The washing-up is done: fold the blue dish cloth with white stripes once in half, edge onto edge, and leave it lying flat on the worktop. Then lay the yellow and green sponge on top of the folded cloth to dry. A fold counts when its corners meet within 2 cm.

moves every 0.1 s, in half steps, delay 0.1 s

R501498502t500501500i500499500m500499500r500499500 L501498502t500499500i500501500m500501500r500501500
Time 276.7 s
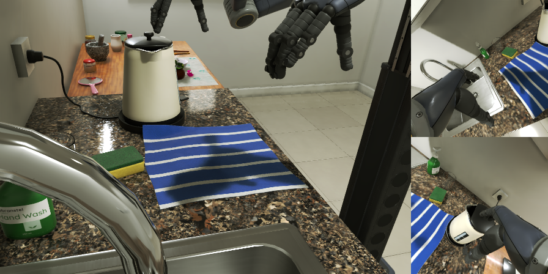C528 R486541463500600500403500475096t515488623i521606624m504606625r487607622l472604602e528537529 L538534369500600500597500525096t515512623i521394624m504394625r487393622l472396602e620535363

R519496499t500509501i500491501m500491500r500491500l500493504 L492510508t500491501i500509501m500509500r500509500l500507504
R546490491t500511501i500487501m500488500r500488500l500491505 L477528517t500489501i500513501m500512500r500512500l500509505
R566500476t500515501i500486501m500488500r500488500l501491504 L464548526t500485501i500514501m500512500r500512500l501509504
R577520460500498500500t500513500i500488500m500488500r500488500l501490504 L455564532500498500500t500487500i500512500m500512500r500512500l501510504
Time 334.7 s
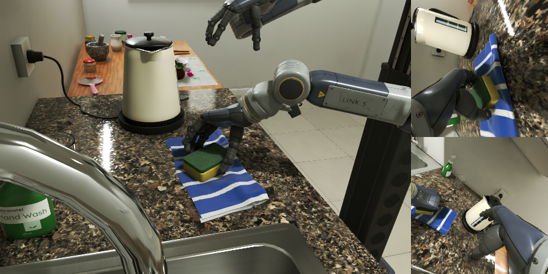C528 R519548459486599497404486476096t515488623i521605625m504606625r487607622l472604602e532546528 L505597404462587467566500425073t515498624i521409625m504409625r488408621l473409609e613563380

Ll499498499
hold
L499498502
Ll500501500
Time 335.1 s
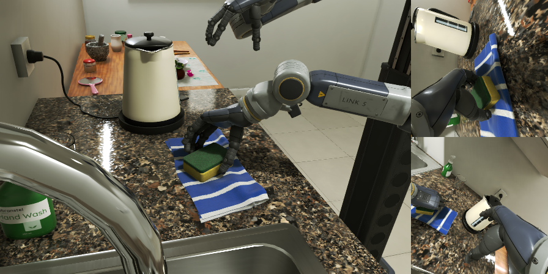C528 R519548459486599497404486476096t515488623i521605625m504606625r487607622l472604602e532546528 L505597404462587467566500425073t515498624i521409625m504409625r488408621l472407608e613563380

Ll500500501
hold
Ll500499500
L503488503t500507500i500492500m500492500r500493500l500493497
L504468501t500515499i500485499m500485500r500485500l500489495
L505444497l500490495
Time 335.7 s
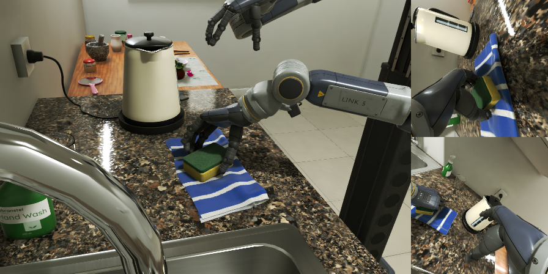C528 R519548459486599497404486476096t515488623i521605625m504606625r487607622l472604602e532546528 L505597405462587467566500425077t515499624i521407625m504407625r488406621l472406607e612562380

L508426494
L513416489
L520412480e499458471
L528414472e508456471
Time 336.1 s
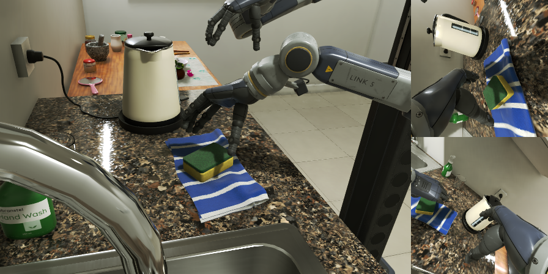C528 R519548459486599497404486476096t515488623i521605625m504606625r487607622l472604602e532546528 L506582403462587467566500425096t515512623i521394624m504394625r488393621l472396602e611557376

L534420463e517462473
L539430461e523468477
L540442459
L537456462
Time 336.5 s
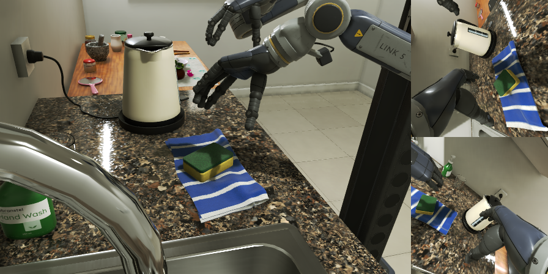C528 R519548459486599497404486476096t515488623i521605625m504606625r487607622l472604602e532546529 L513565395462587467566500425096t515512623i521394624m504394625r488393621l472396602e615549370

L529468468
L519480482
L508492494
hold
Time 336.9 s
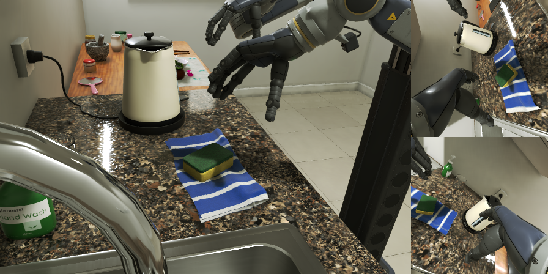C528 R519548459486599497404486476096t515488623i521605625m504606625r487607622l472604602e532546528 L519558388462587468566500425096t515512623i521394624m504394625r488393621l472396602e620546368

hold
hold
hold
L503498503
hold
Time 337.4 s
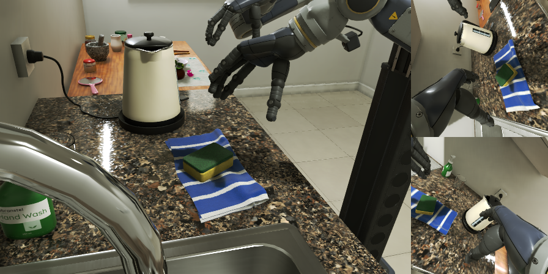C528 R519548459486599497404486476096t515488623i521605625m504606625r487607622l472604602e532546529 L519557387462587467566500425096t515512623i521394624m504394625r488393621l472396602e620546368

hold
hold
hold
hold
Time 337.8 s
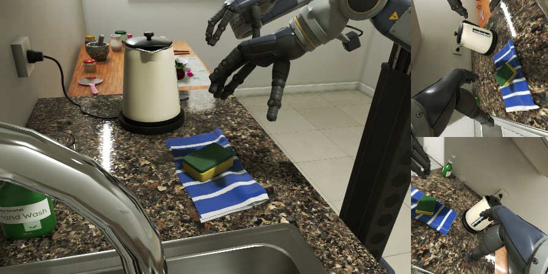C528 R519548459486599497404486476096t515488623i521605625m504606625r487607622l472604602e532546528 L519557387462587467566500425096t515512623i521394624m504394625r488393621l472396602e620546368

hold
hold
hold
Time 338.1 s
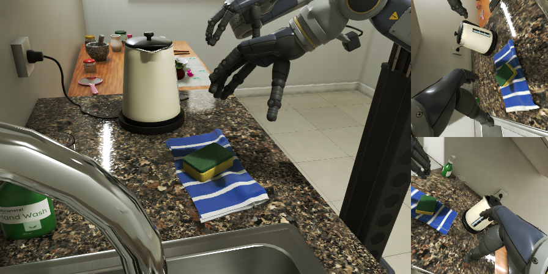C528 R519548459486599497404486476096t515488623i521605625m504606625r487607622l472604602e532546528 L519557387462587467566500425096t515512623i521394624m504394625r488393621l472396602e620546368

hold
hold
hold
hold
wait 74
done
